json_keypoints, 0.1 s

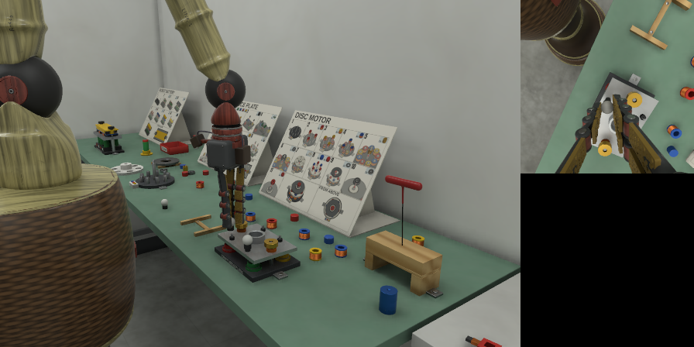R 398 -126 101, 1 0 -100, 79 61 0, 19. Base. Camera 98 -934 449, 40 87 -28, 91 -42 -1
{"arm": {"points": [397.6, -125.5, 221.4, 382.7, -137.6, 101.4, 413.8, -113.8, 101.5]}, "base": [0.0, 0.0, 0.000]}

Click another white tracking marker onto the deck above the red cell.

{"arm": {"points": [398.5, -126.2, 217.6, 391.2, -132.4, 97.5, 407.1, -120.2, 97.6]}}
